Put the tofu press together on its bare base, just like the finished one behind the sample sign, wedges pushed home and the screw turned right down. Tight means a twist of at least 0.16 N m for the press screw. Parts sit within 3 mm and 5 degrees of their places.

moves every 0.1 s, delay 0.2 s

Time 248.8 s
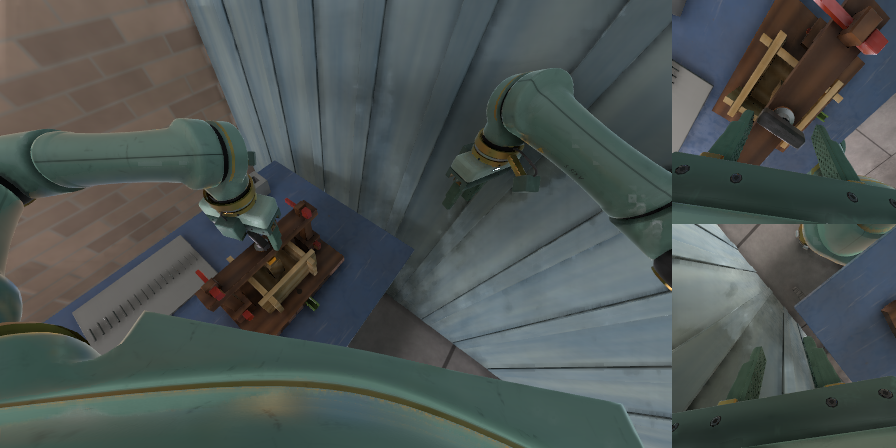C557 R568598327498600499409498458045e613562273 L463602304501600498599499484068e390550299

L500500499500441500500
L500500499500442500500
L500499499500442499500
L500499499500442499500
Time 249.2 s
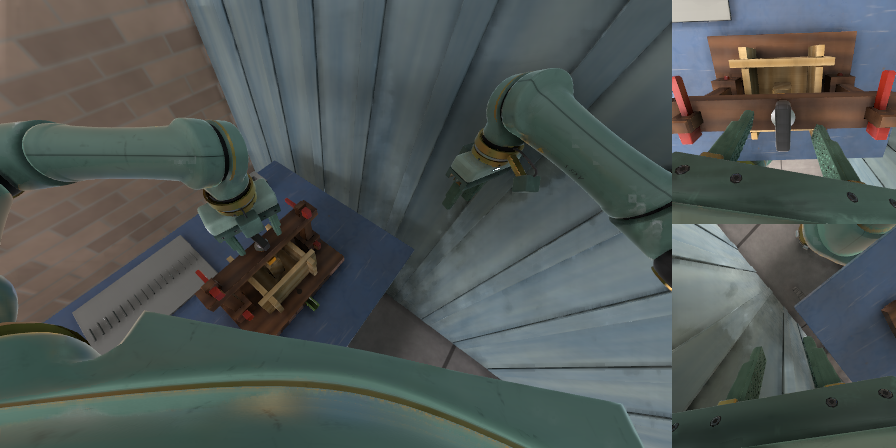C557 R568598327498600499409498458045e613562273 L463602304502600500574499567068e390547300

L499500500499442500500
L500500500499442500500
L500499499500442500500
L500499499500442500500
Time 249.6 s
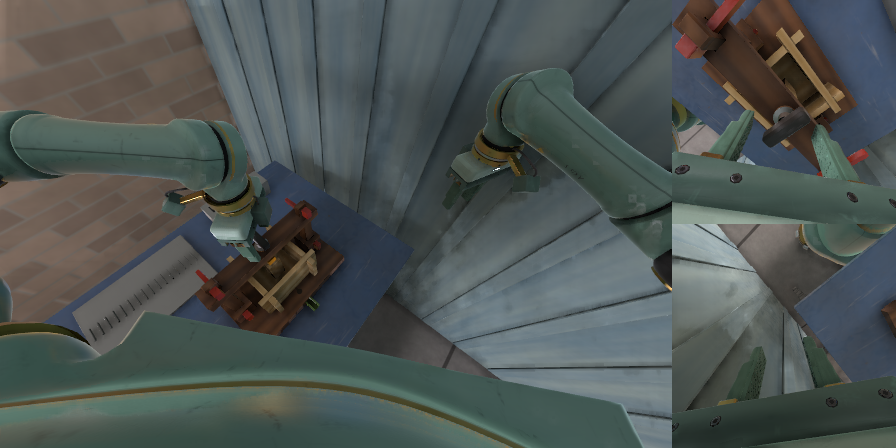C557 R568598327498600499409498458045e613562273 L462602304502600502494499600068e390543300

L500500500500442500500
L500500500500441500500
L500499500500442500500
L500499499499442500500
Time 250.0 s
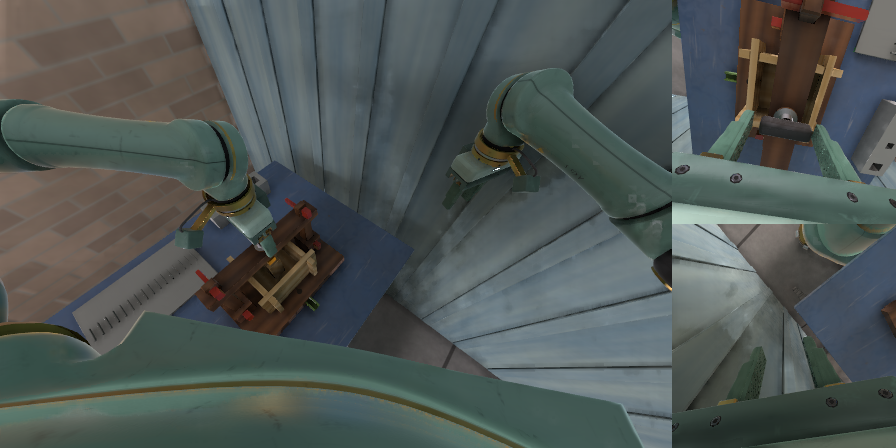C557 R568598327498600499409498458045e613562273 L461602304500600503418499557068e390538301

L500499499500442499500
L500499499500442499500
L500500500500444500460
L500500500500462500460
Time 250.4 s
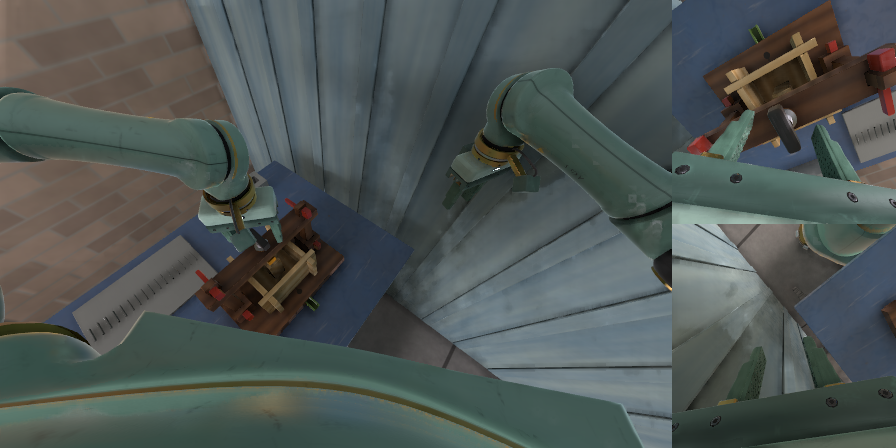C557 R568598327498600499409498458045e613562273 L462602303498600502404499472068e391534301

L500499499500486500460
L500499499500498500479
L500500500500500500500
hold
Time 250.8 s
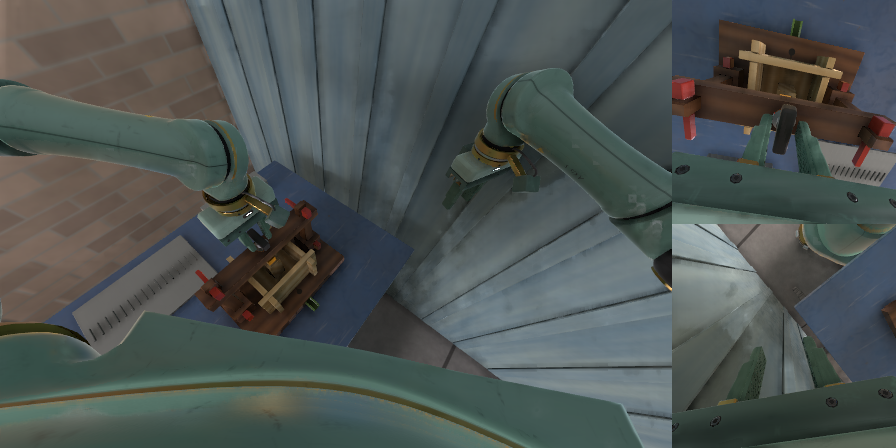C557 R568598327498600499409498458045e613562273 L462602303498600500434499425021e391532301

L500500500500502500500
L500500500500520500500
L500500499500544500500
L500500499500556500500e499513499
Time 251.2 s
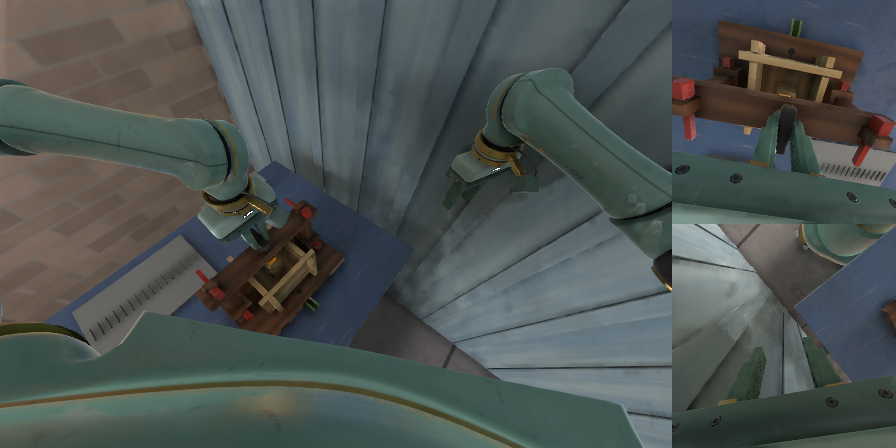C557 R568598327498600499409498458045e613562273 L462602303498600500430499428015e391532302

L500500500500558500500
L500500500500558500500
L500500500500558500500
L500500500500558500500
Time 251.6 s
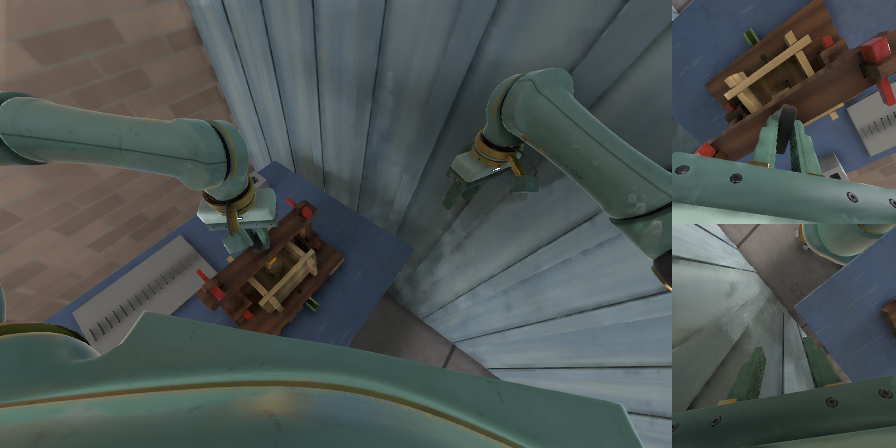C557 R568598327498600499409498458045e613562273 L462602303499600502400499504015e391536301

L500500500500558500500
L501500499500558500500
L501500499500558500500
L501500499500559500500
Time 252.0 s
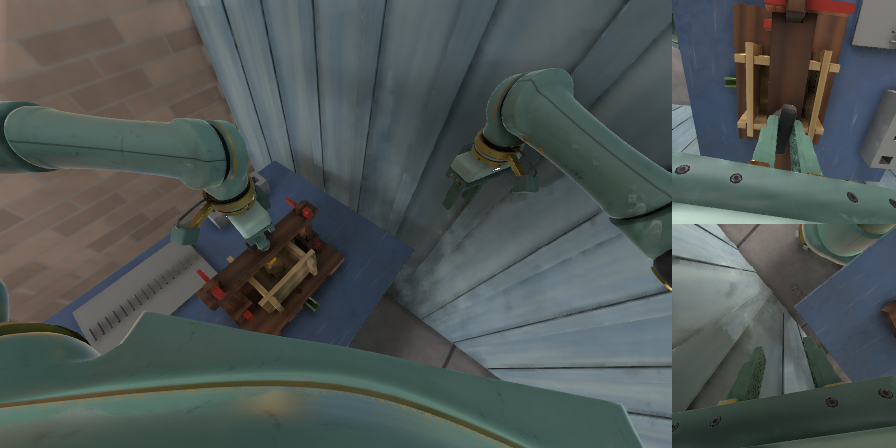C557 R568598327498600499409498458045e613562273 L461602304501600502440499580015e390540301

L500500499500559500500
L500500499500559499500
L500500500500558499500
L501500500500558500500
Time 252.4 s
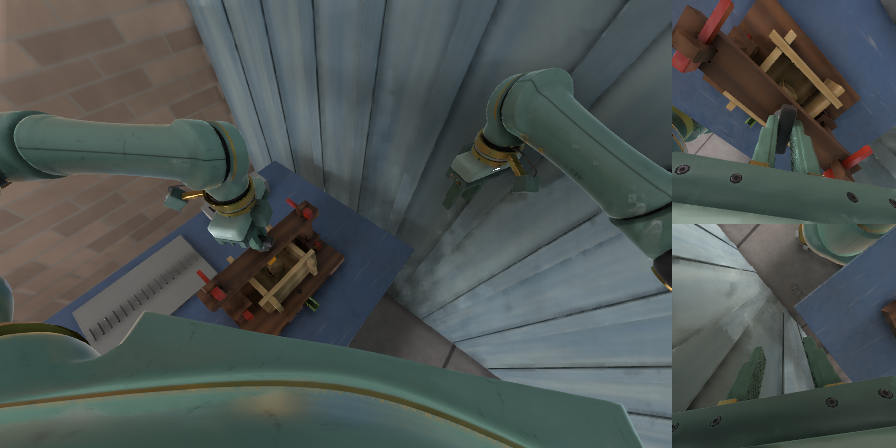C557 R568598327498600499409498458045e613562273 L462602304502600501526499596015e390543300

L501500499500558500500
L500500499500559500500
L500500499500558500500
L500500499500558500500
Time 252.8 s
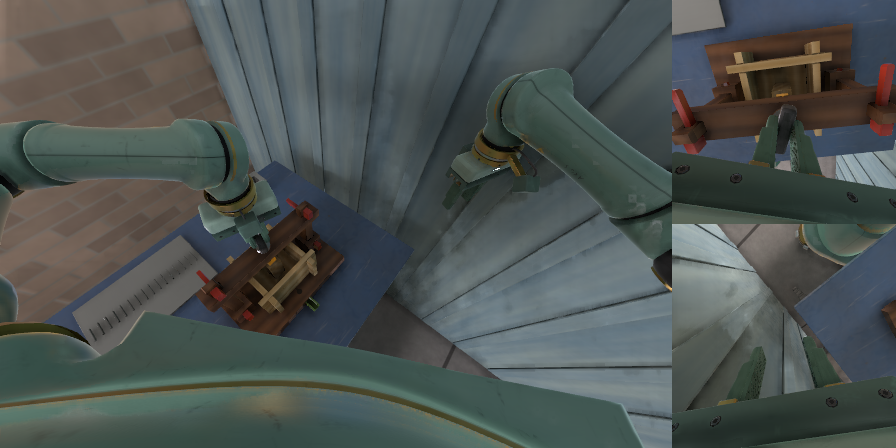C557 R568598327498600499409498458045e613562273 L463602304502600499592499540015e390547300

L500501499500559500500
L500501499500558500500e499515496
L500501499500559500500
L500501499500558500500
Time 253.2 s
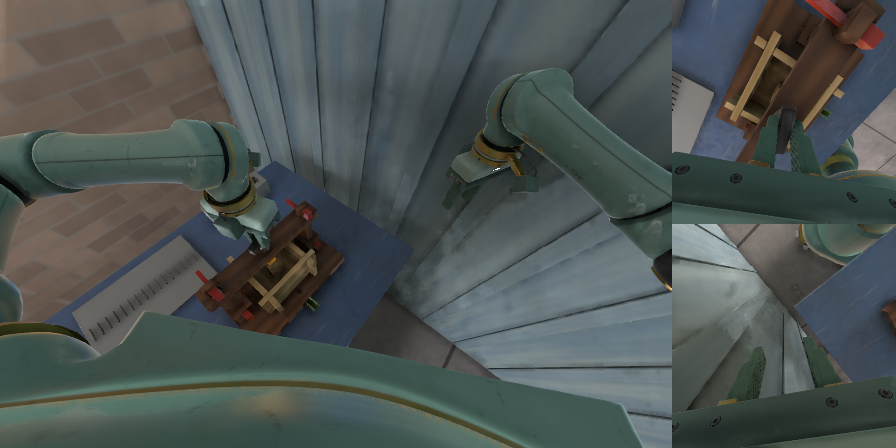C557 R568598327498600499409498458045e613562273 L463603304500600498588499453015e390551299

L500501499500558500500
L500501500500559500500
L500500500500558500500
L500500499500558500500
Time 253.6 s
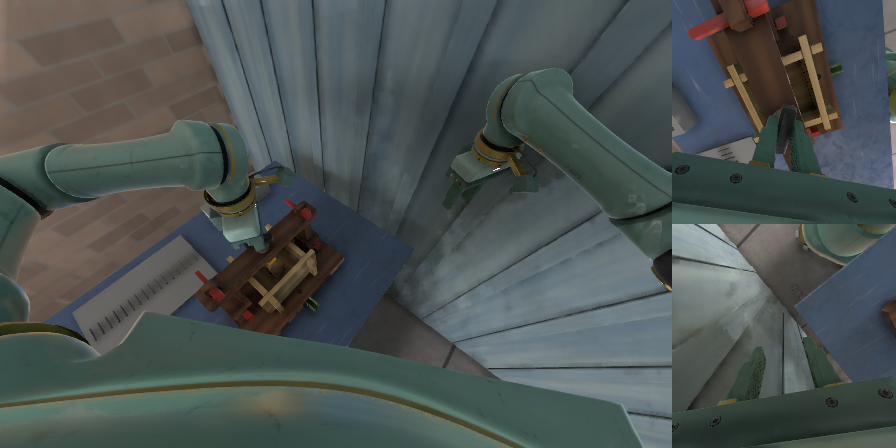C557 R568598327498600499409498458045e613562273 L463603303498600499518499402015e391557298

L500500499500557500500e503516496
L500500500500538500500
L500500500500514500500
hold
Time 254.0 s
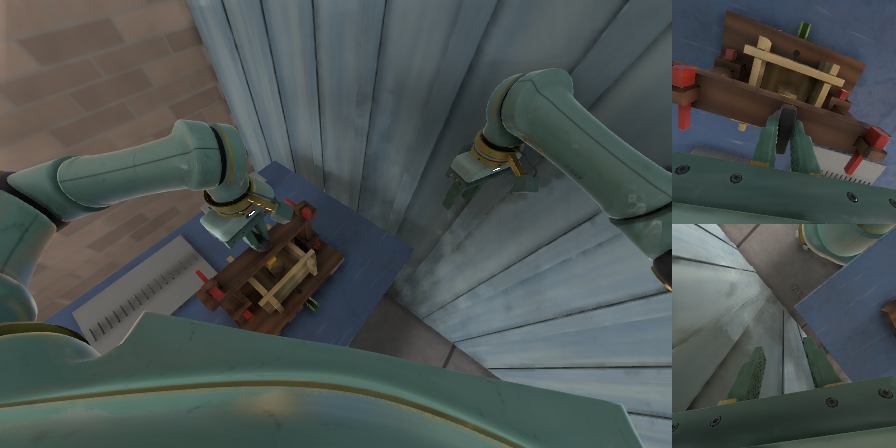C557 R568598327498600499409498458045e613562273 L462603303498600500439499421015e392562297

hold
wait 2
L499500499e500505498
Le500505498
hold
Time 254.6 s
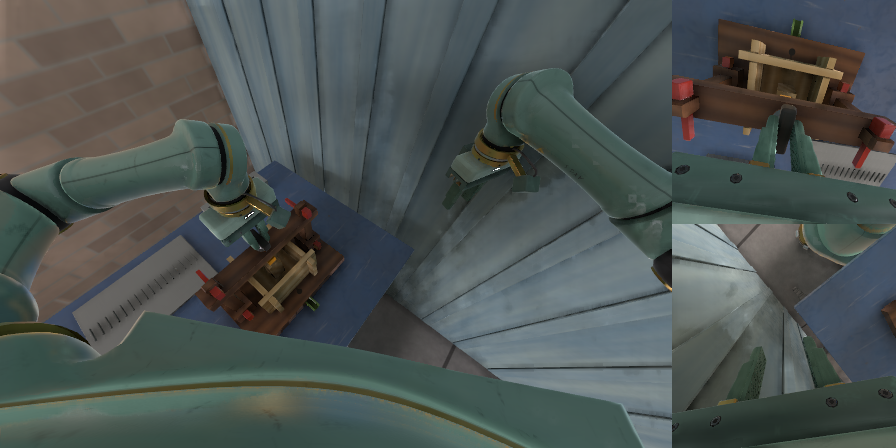C557 R568598327498600499409498458045e613562273 L462603303498600500434499425015e392563296

hold
L500500500500500500540
L500500500500501500540
L500500500500501500533
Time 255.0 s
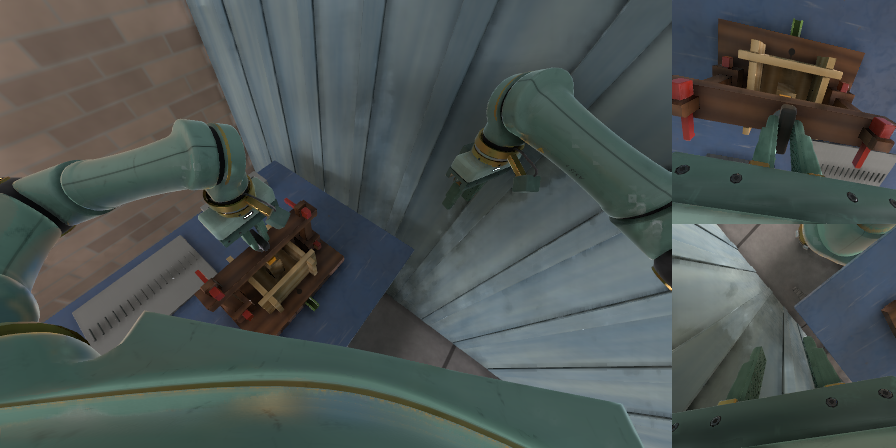C557 R568598327498600499409498458045e613562273 L462603303498600500434499424020e392564296

L500500500500500500500
hold
hold
L500499499500491500500
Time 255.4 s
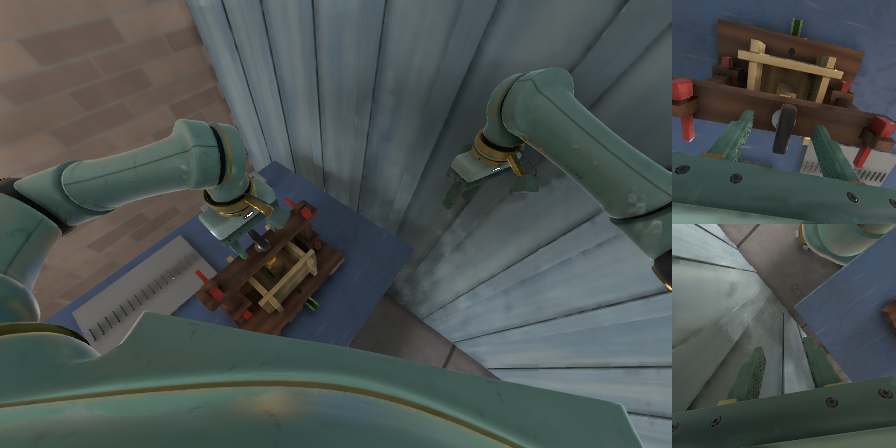C557 R568598327498600499409498458045e613562273 L462603303498600500434499425068e392565296

L500499499500468500500
L500500499500449500500
L500500499500443500500
L499500500500442500500
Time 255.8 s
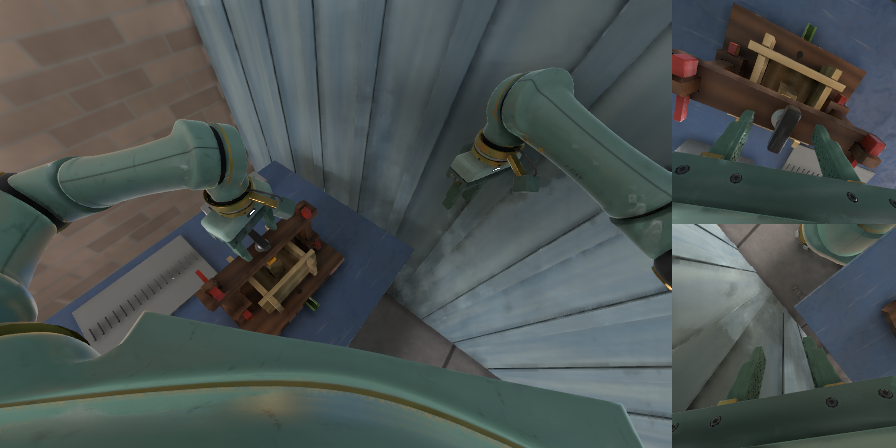C557 R568598327498600499409498458045e613562273 L462603303498600499462499407068e392563296

L499499500500441500500
L500499500500442500500e498492501
L500499499500442500500
L500500499500442500500
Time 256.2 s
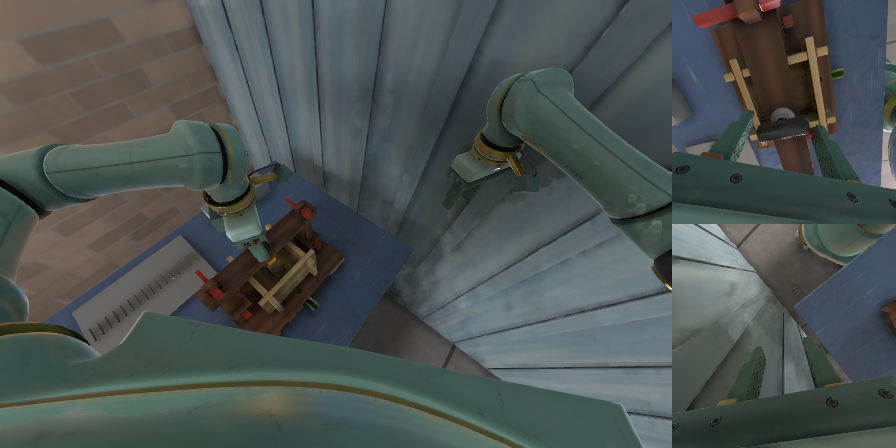C557 R568598327498600499409498458045e613562273 L463603303499600498549499413068e391557298

L500500500500442500500
L500499500500442500500
L500499500500442500500
L500499499500442500500
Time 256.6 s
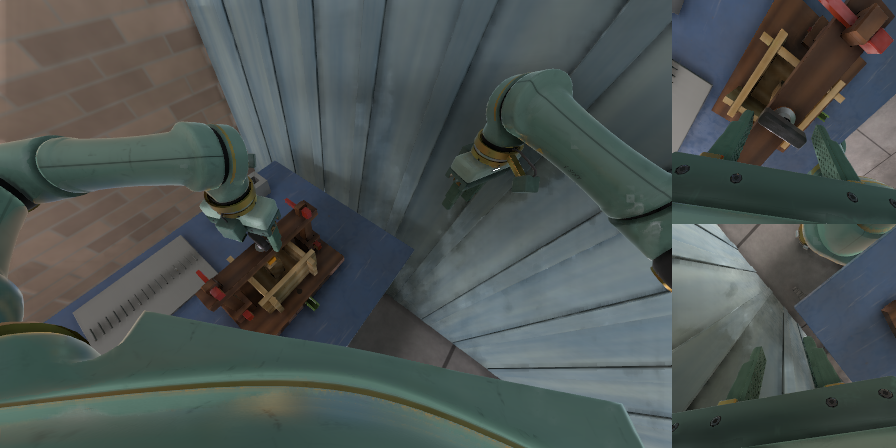C557 R568598327498600499409498458045e613562273 L463603304501600498599499484068e390553298

L500499499500442500500
L500499500500451500460
L500500500500474500460
L500500500500493500460
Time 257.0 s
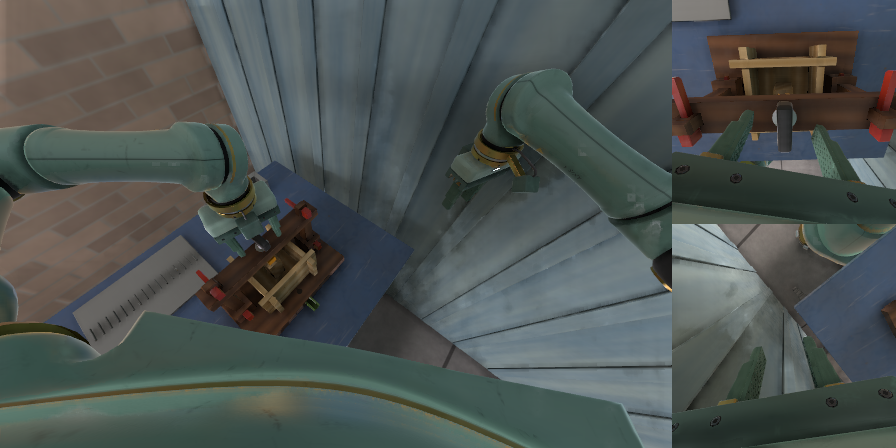C557 R568598327498600499409498458045e613562273 L462603304502600500576498566068e390548299

L500500499500500500479
hold
hold
L500499500500508500500
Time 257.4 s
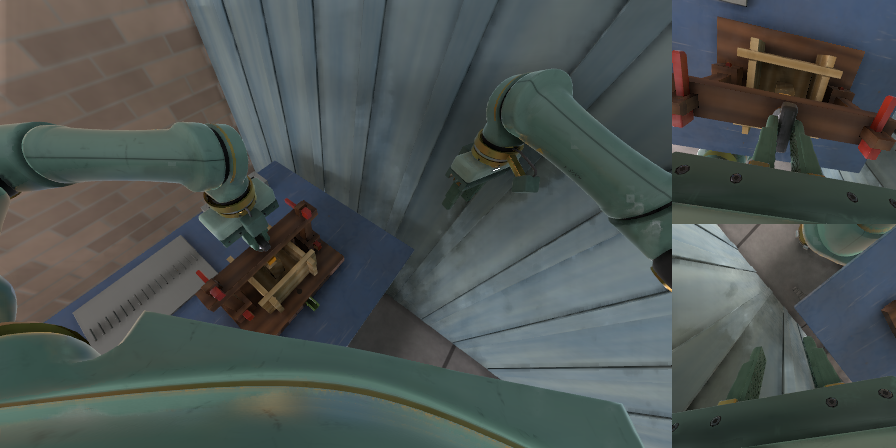C557 R568598327498600499409498458045e613562273 L462603305503600500566498575015e390547299

L500499500500526500500
L500500499500541500500
L500500499500547500500e500511498
L500499499500547500500
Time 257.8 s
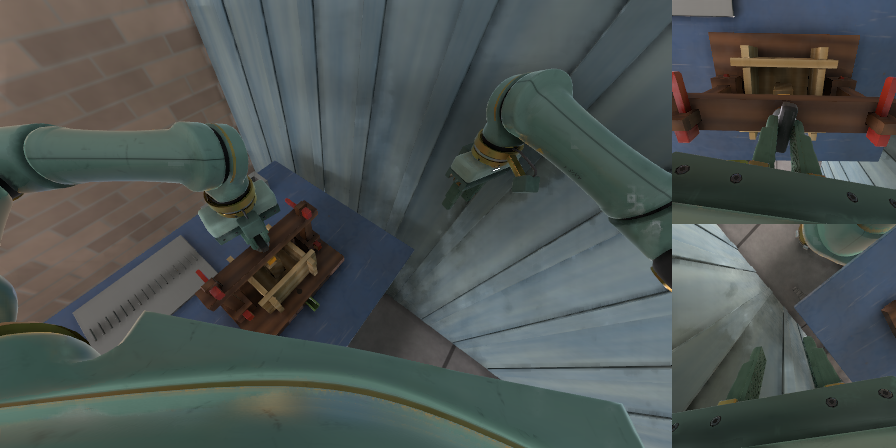C557 R568598327498600499409498458045e613562273 L463603304502600499583499555015e390548299

L501499500500547500500
L501500500500542500500
L500500499500530500500
L500500499500519500500
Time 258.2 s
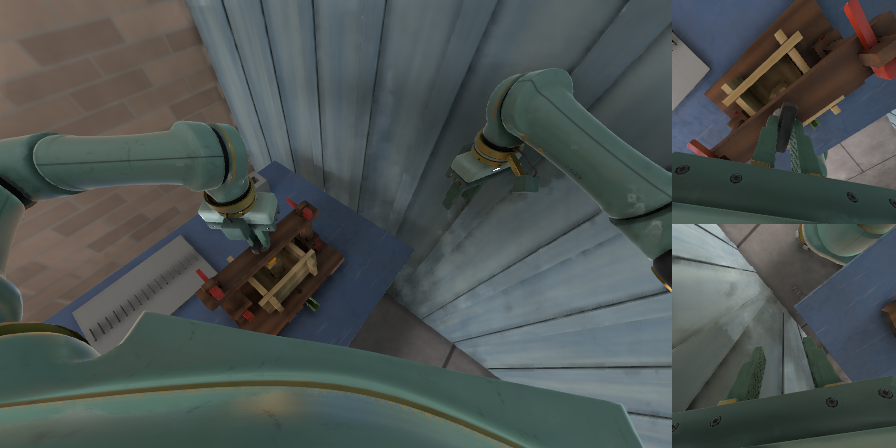C557 R568598327498600499409498458045e613562273 L463603304501600498599499487015e390552299

L500500499500515500500
L500500500500515500500
L500500500500516500500
L500500500500514500500
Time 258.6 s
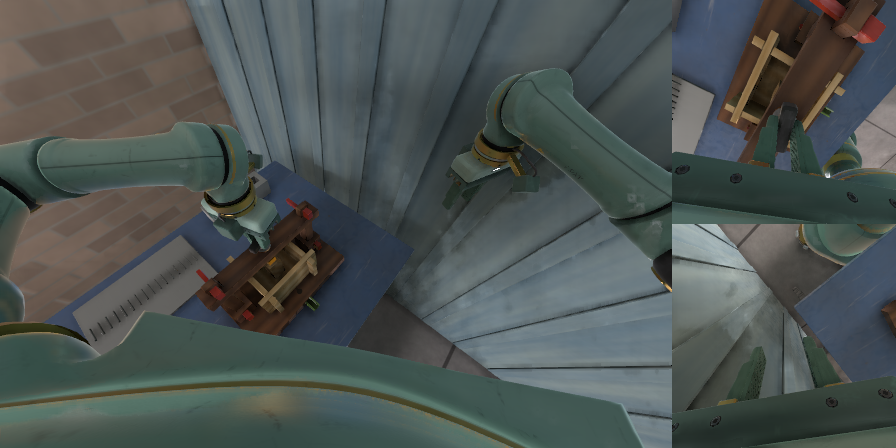C557 R568598327498600499409498458045e613562273 L463603304500600498589499455015e390554298

L500500500500510500500
L500500500500507500500
L500500500500506500500
L500500500500506500500
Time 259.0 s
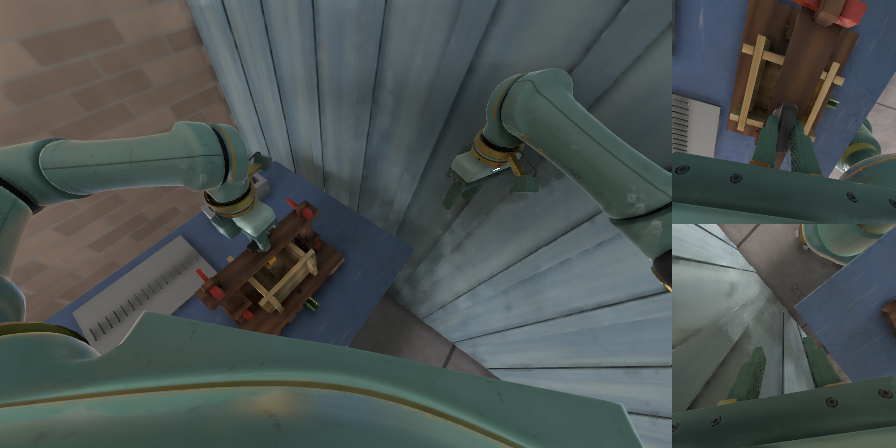C557 R568598327498600499409498458045e613562273 L463603304500600498582499442015e390554298

L500500499500506500500
L500500499500506500500
L500500500500506500500
L500500500500506500500
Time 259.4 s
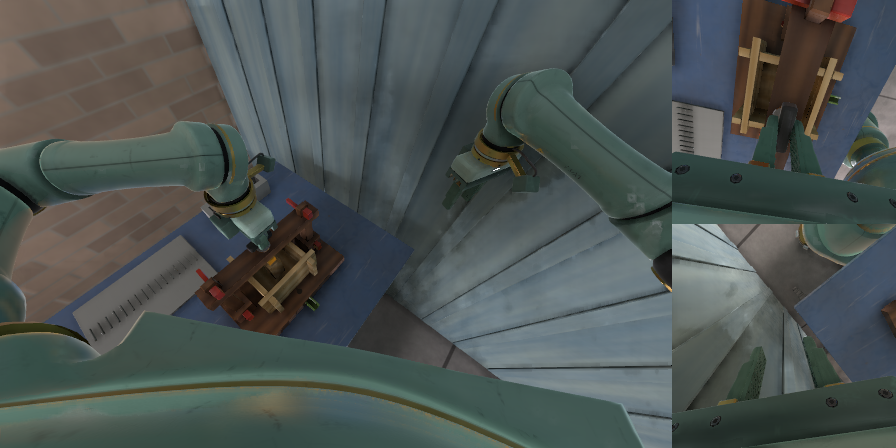C557 R568598327498600499409498458045e613562273 L463603303500600498577499436015e390554298

L500500500500506500500
L500500500500499500500
hold
hold
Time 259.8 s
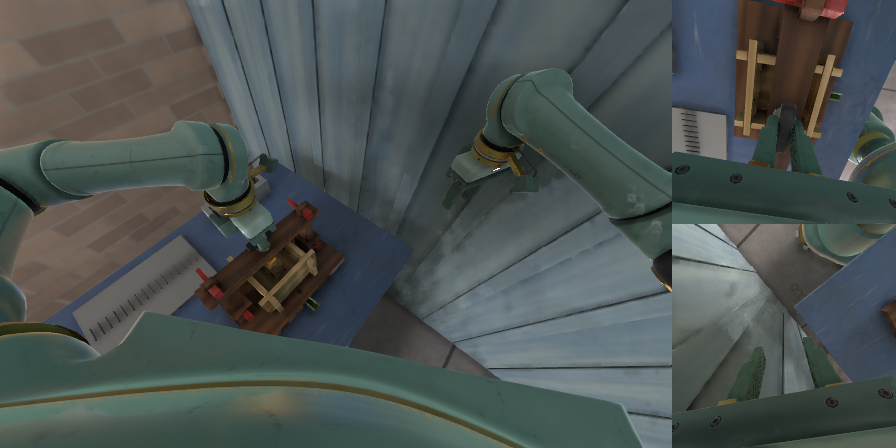C557 R568598327498600499409498458045e613562273 L463603304499600498574499432016e390555298

hold
hold
L500500499500502500500
L500500499500503500500
hold
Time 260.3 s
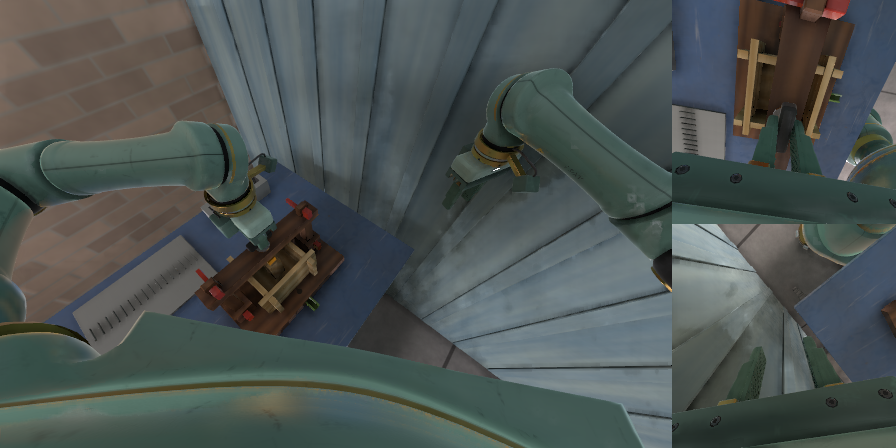C557 R568598327498600499409498458045e613562273 L463603304499600498574499433015e390555298

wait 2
L500500500500501500500
L500500500500500500500
L500500499500499500500
L500500499500498500500
hold
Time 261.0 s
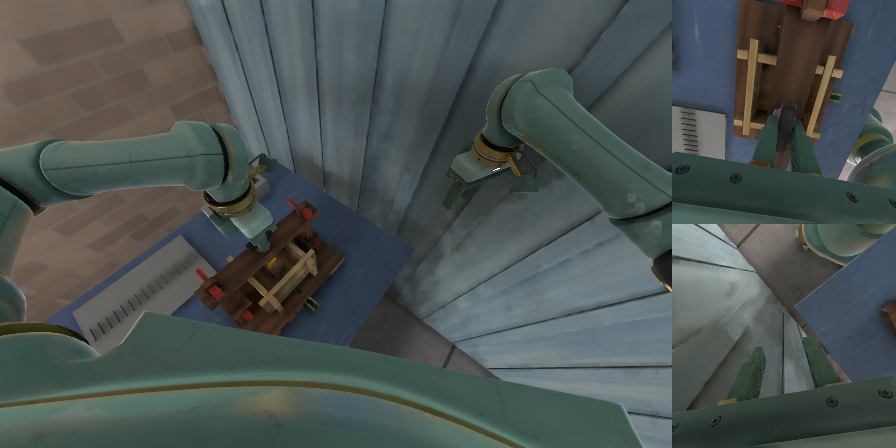C557 R568598327498600499409498458045e613562273 L463603304499600498575499433015e390555298

L500499500500499500500
hold
L500499499500500500525
L500499499
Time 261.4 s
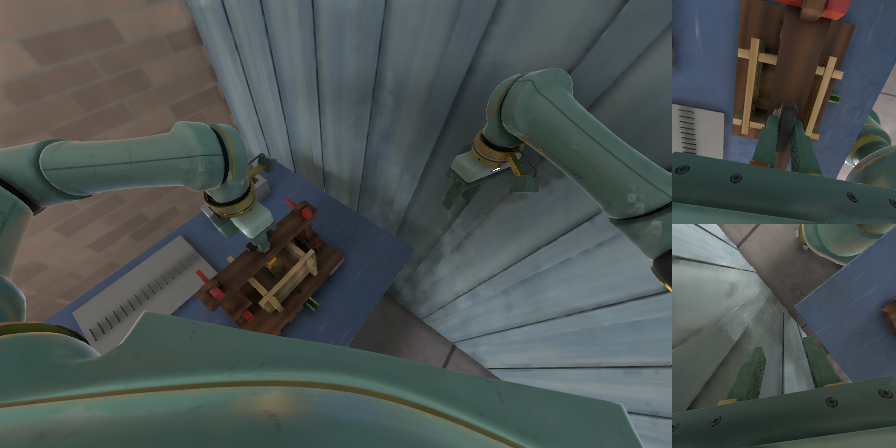C557 R568598327498600499409498458045e613562273 L463603304500600498576499435015e390555298

hold
hold
L500498500
L500492500
L500484500500499500500
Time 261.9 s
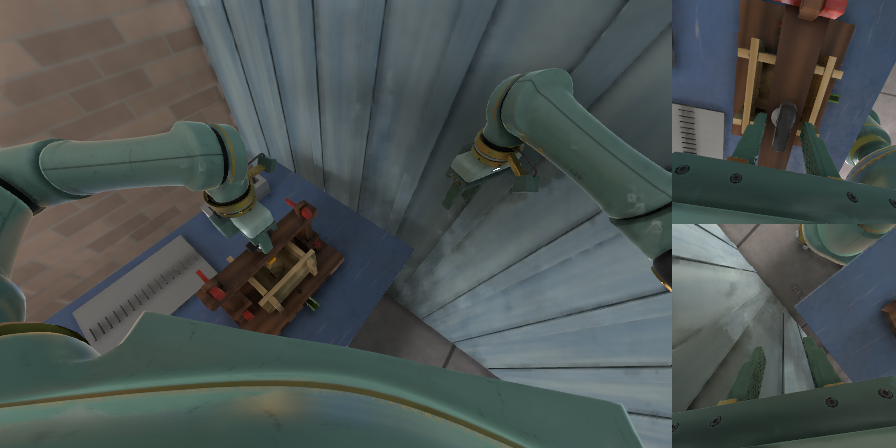C557 R568598327498600499409498458045e613562273 L463603303500600498576499435040e390554298

L499479499500496500500
L499478499500492500500
L500480500500485500500
L500482500500477500500
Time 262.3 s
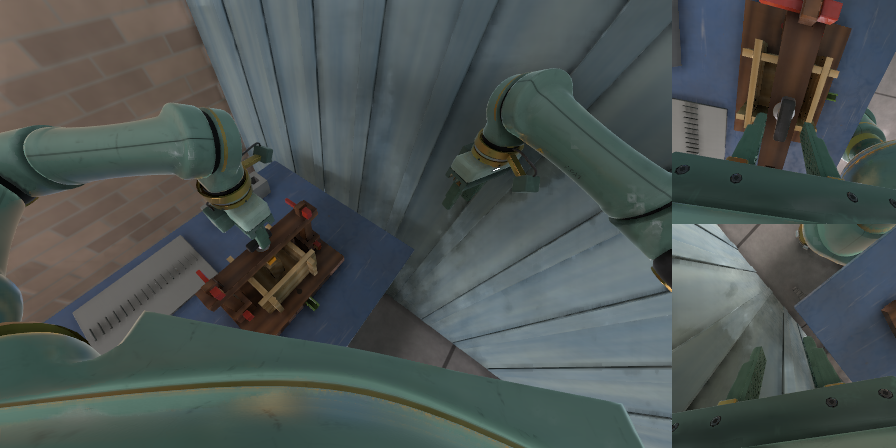C557 R568598327498600499409498458045e613562273 L463597303500600498578499437040e390550299

L500481499500471500500
L500479499500469500500
L500479500500470500500
L500482500499474500500
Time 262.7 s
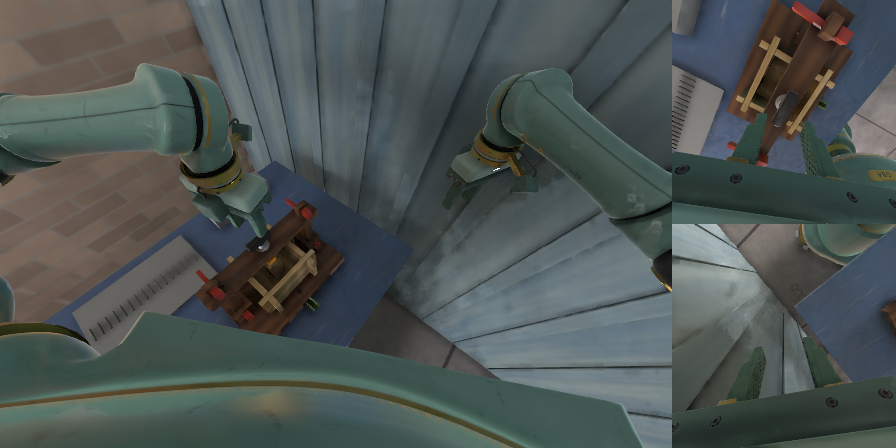C557 R568598327498600499409498458045e613562273 L463589304501600498594499466040e390542300

L500488499499481500500
L500492500500487500500
L500496500500494500500
hold
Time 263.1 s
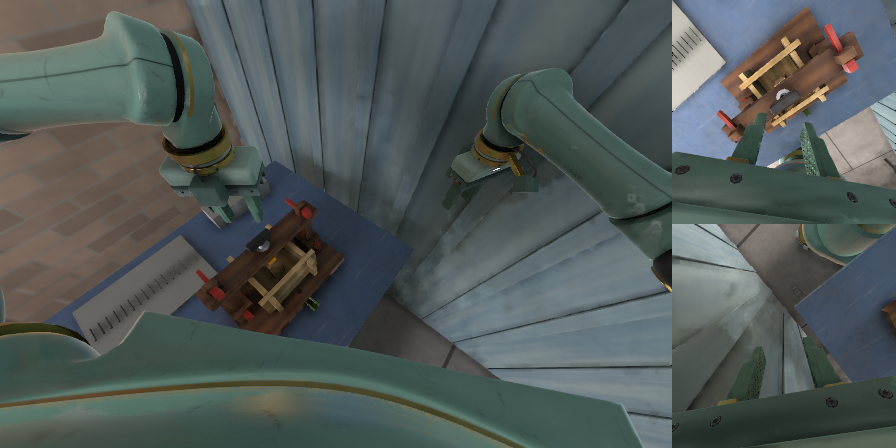C557 R568598327498600499409498458045e613562273 L463581304502600498600499504040e390534301

hold
hold
L500499499
hold
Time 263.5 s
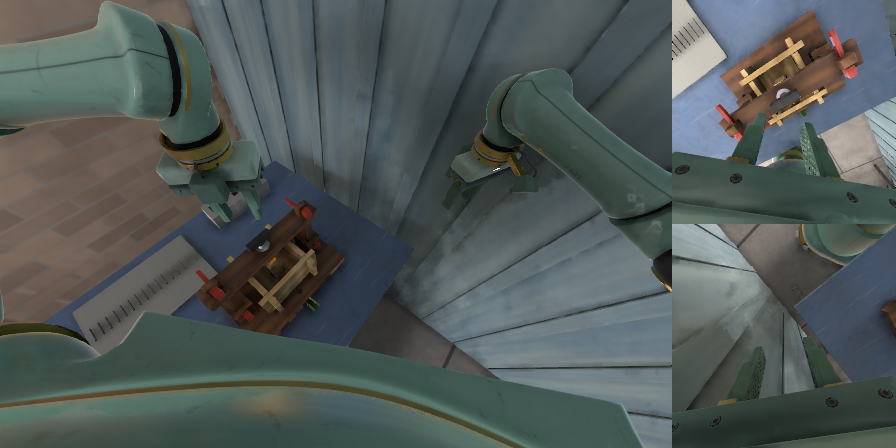C557 R568598327498600499409498458045e613562273 L463580304502600498600499510040e390533300

hold
hold
hold
hold
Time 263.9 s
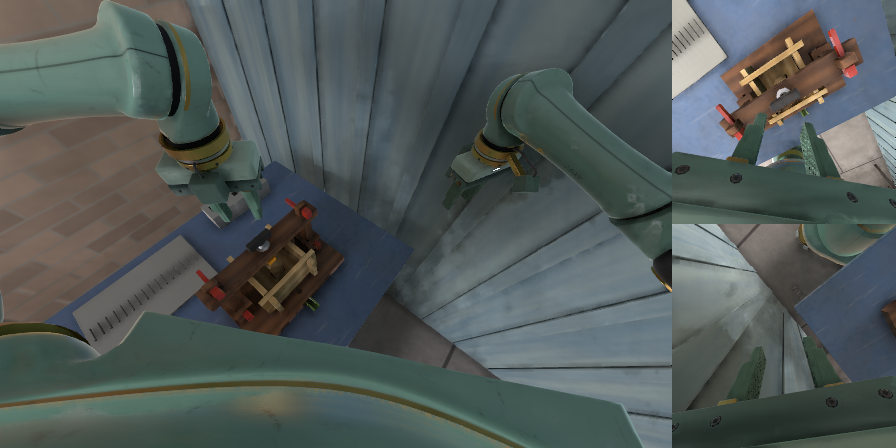C557 R568598327498600499409498458045e613562273 L463580304502600498600499509040e390533300

hold
hold
hold
hold
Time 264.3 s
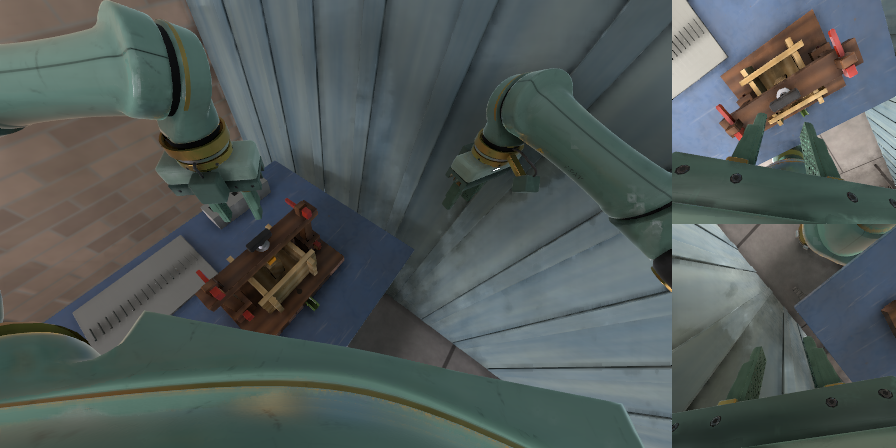C557 R568598327498600499409498458045e613562273 L463580304502600498600499509040e390533300

done
